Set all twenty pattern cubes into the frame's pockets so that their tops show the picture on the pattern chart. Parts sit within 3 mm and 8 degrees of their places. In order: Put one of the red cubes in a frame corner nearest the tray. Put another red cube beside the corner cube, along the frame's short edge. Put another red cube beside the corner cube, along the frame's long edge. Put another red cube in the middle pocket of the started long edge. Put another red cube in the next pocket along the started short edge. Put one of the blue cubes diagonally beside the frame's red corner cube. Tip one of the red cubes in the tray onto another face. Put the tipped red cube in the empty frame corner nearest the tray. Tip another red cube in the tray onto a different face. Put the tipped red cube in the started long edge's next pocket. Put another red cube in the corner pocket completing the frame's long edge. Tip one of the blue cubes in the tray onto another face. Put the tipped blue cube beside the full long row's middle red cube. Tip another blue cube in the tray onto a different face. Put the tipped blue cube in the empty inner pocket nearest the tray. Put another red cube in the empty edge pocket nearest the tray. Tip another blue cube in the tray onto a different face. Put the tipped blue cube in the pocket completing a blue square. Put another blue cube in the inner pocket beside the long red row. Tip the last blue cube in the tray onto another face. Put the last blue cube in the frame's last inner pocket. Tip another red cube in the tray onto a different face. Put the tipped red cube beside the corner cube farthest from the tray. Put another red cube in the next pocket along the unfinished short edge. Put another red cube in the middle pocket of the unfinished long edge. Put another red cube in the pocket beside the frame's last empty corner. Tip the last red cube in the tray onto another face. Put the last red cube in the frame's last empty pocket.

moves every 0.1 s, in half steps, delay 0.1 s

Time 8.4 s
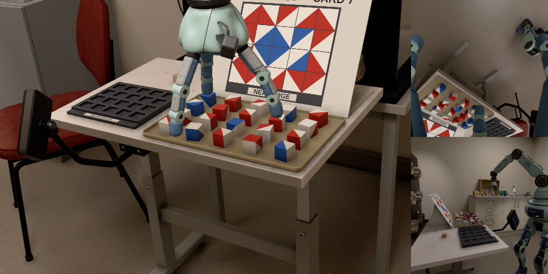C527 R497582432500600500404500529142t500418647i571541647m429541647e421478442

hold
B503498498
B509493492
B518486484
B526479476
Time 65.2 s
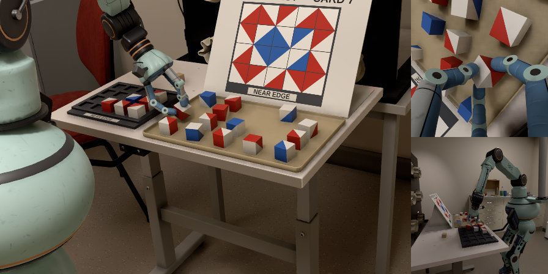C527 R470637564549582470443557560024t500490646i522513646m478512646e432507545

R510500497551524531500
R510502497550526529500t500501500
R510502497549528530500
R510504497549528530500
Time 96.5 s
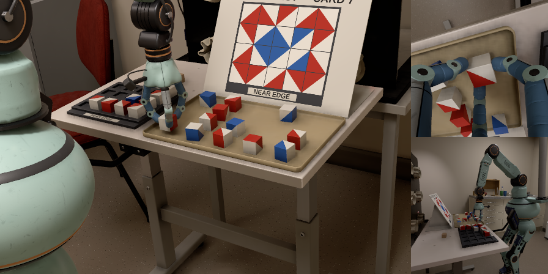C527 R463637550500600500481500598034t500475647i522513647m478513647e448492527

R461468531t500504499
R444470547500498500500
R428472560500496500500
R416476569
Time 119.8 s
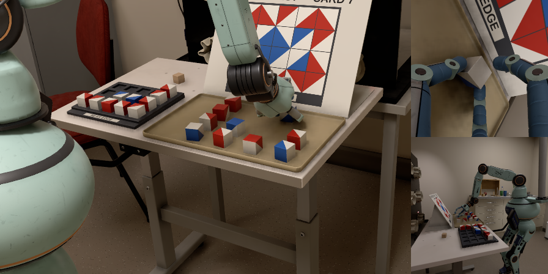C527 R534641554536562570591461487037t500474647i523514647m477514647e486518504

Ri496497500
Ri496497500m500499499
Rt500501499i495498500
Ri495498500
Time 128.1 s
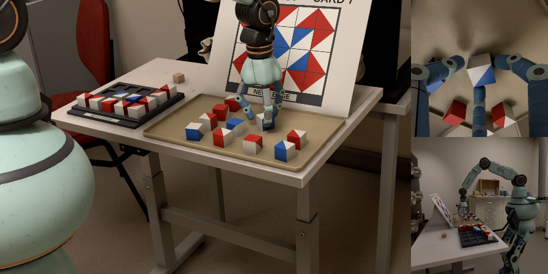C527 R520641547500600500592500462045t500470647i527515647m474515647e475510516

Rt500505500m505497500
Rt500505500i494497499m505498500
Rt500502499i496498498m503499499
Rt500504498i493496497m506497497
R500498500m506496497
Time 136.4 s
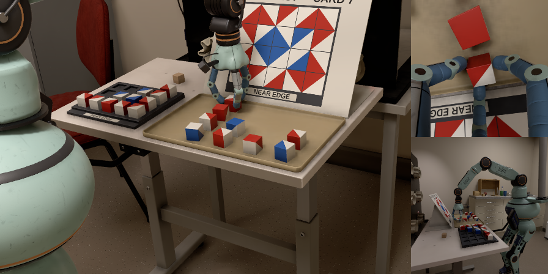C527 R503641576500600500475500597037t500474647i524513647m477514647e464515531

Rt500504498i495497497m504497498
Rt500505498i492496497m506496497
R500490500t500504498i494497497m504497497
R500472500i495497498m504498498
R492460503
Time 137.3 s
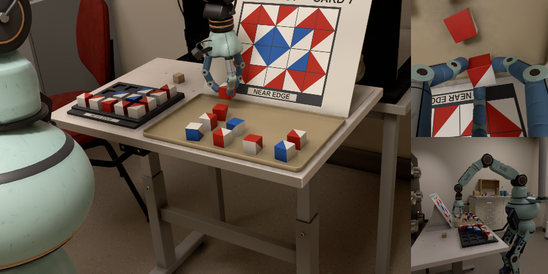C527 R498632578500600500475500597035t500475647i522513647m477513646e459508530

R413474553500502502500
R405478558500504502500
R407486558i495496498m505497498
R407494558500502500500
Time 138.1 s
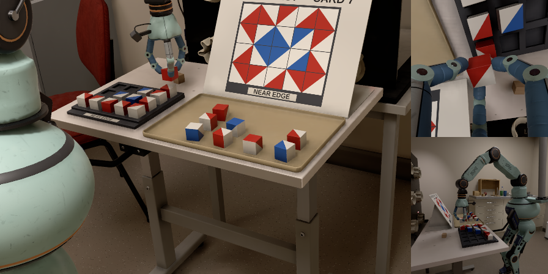C527 R460626602500600500479500598035t500475647i522513647m478513646e438505541

R462522525
R477520512i494496498
R492508505
hold
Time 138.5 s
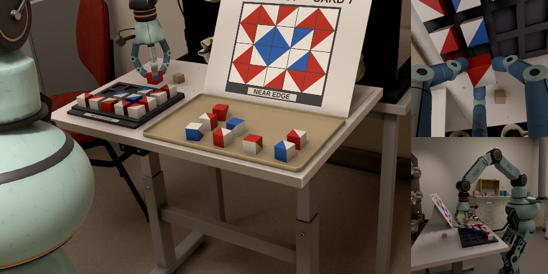C527 R450631607501600499480501598034t500475646i522513647m478513646e433509545

hold
R500516498502502500500
R500530498502502498500
R500532498
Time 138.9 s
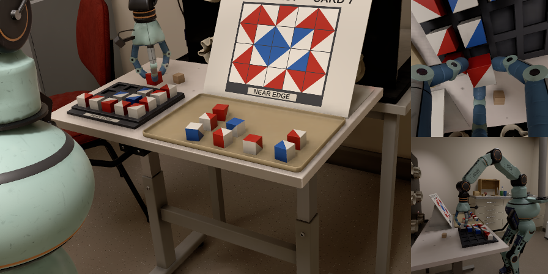C527 R450632608500600500480500598034t500475646i522513647m478513646e434510545

R500522500
R500518500
R500514500
R500512500
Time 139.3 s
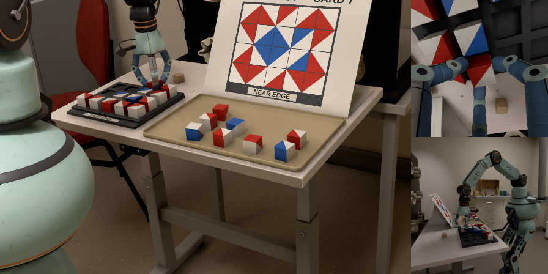C527 R450638607501600501481500598034t500475646i522513647m478513646e434513547

R500510500
hold
hold
hold
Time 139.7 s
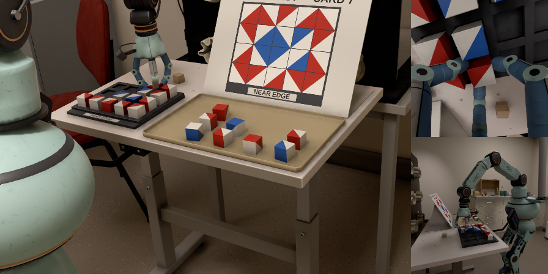C527 R450640607501600501481500598034t500475646i522513647m478513646e434515547

R500500502t500502499i497498499m503498499
R500500504t500501500i499500500m501500500
Rt500498500i502501500m498501500
Rt500496500i504502500m496502500
hold
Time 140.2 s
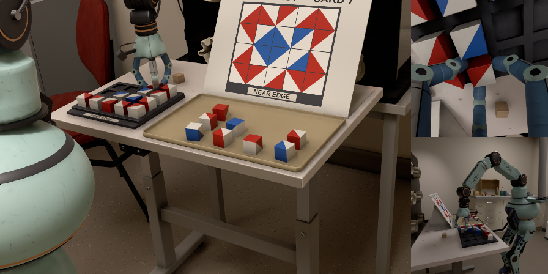C527 R450640608501600501481500598038t500473647i524513647m477514646e434515547

Rt500497500m498501500
hold
hold
R500476500
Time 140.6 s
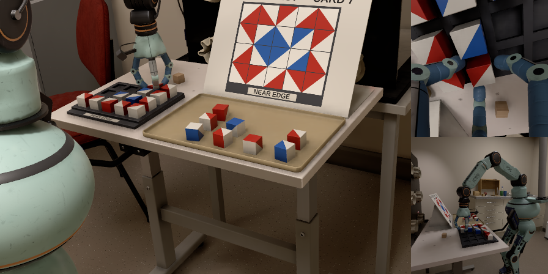C527 R450640608501600501481500598044t500470646i526515647m474515646e434515547

R500456496498500498500
R506456482495494493500
R511472463489488489500
R522480438480480480500
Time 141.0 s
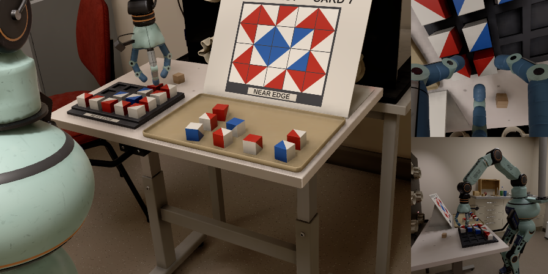C527 R451632605504600498478503597044t500470647i526515647m474515646e433510545

R532484414472472473500
R537488399465466467500
R540492387459460462500
R543498381457454462500
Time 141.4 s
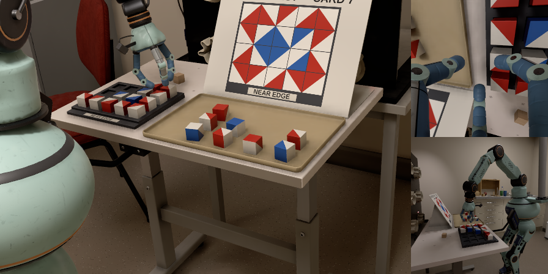C527 R459629585527594481460529587044t500470647i526515647m474515646e431503543

R543500379457452464500
R543506381455452468500
R543512381454452470500
R538516393460456476500
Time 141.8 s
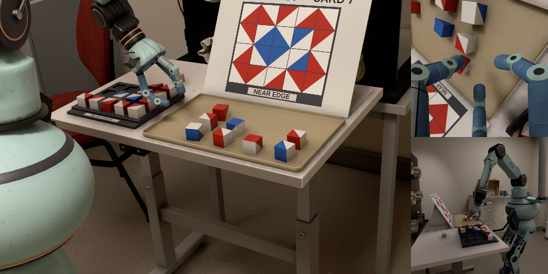C527 R469629559557576469445563555044t500470647i527515647m474515646e428501542

R530516412467462483500
R524518436475472490500
R514518461484484495500
R508512481
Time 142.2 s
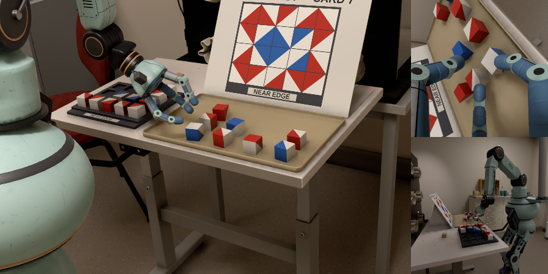C527 R475632543572563471442578526044t500470647i527515647m474515646e430506545

hold
hold
hold
R502518498
R504534496498498500500
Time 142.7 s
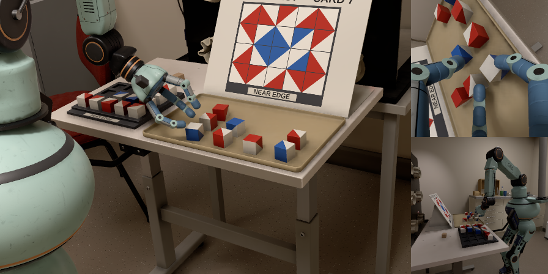C527 R476633541573562471443579523044t500470647i527515647m474515646e431508545

R506538497
R506530499500500500500
R504518500
R500506500
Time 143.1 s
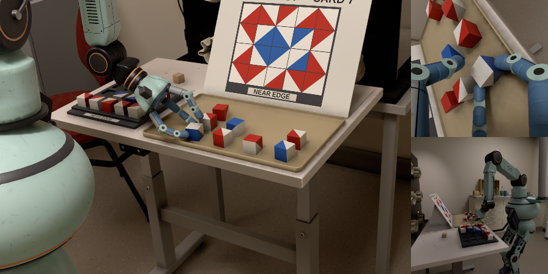C527 R477640541573562471443579522044t500470647i527515647m474515646e432515548

hold
hold
Rt500505500i495497499m504498500
hold
Rt500505500i495497500m504498500
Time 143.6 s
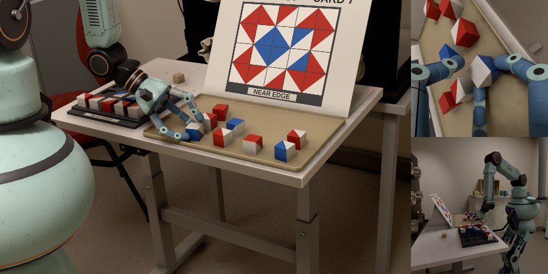C527 R477641541573562471443579523042t500471647i526514647m475515646e432515548

Rt500505500i496498500m504498500
Rt500505500i500501500m499500500
Rt500505500m499501500
Rt500505500
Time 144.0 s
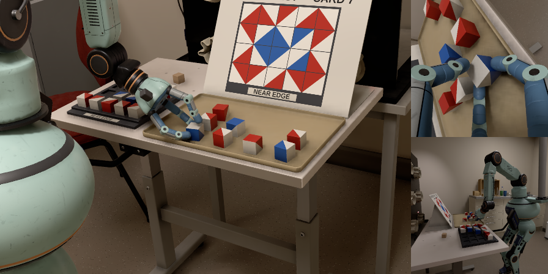C527 R477641541573562471443579523033t500478647i523512647m477513647e432515548

Rt500505500
Rt500505500
Rt500505500
Rt500505500
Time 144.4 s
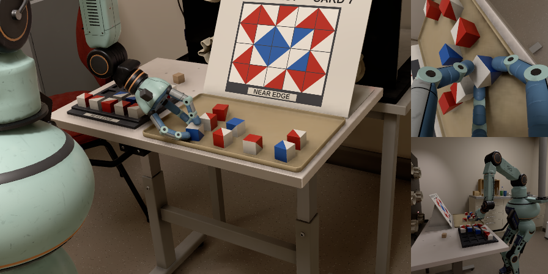C527 R477641541573562471443579523031t500484647i523513647m476514647e432515548

Rt500505500
Rt500501499i498499499m502499499
Rt500503498i494497498m506496498
R500498500
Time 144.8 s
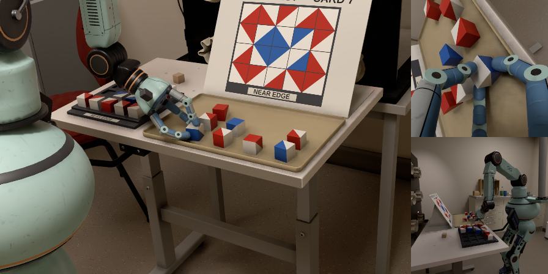C527 R477641541573562471443579523028t500488647i523513646m476514647e432515548

R500488500t500504498i495497498
R500480500502500500500m505498498
R498480500507504507500t500502499
R498486502515510517500
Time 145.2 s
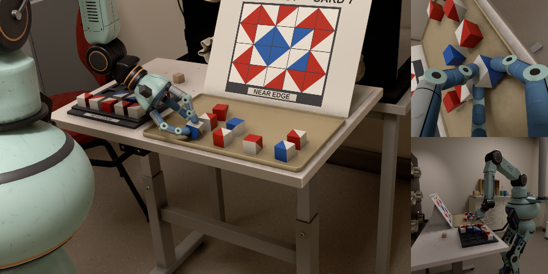C527 R477638541573563471442578524023t500491645i522512646m477511646e432513547

R496490502523516530500i495498499
R494492501531522539500
R492494501538526546500
R492496501544528548500
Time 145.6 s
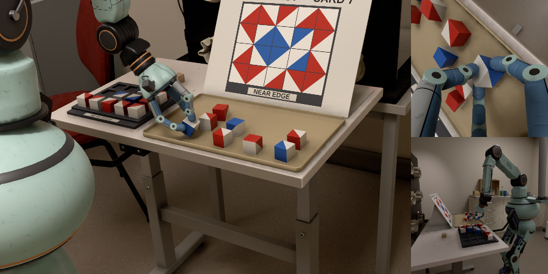C527 R475637541552582477431557545023t500491645i522511646m478512646e437501539

R492498501548530548500i494499498
R490502501548532548500m505498499
R490504501546532546500
R490506501548532546500
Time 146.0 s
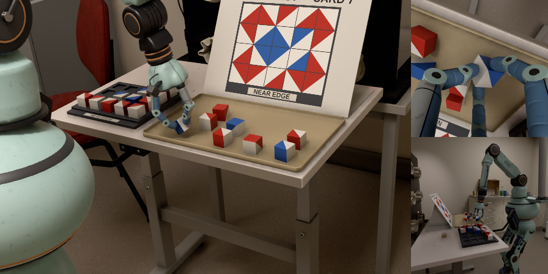C527 R472637542517599500433511573023t500491645i522512646m477511646e448491526

R488510499548534544500
R488512497547534540500
R490512499543530536500
R490514499535526531500
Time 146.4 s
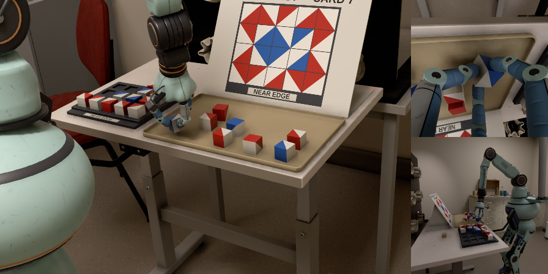C527 R469638544491594533457466584023t500491645i521512646m477511646e461492517

R492512499524518522500
R496512500517512514500m506499498
R498516500509506507500
R498520500
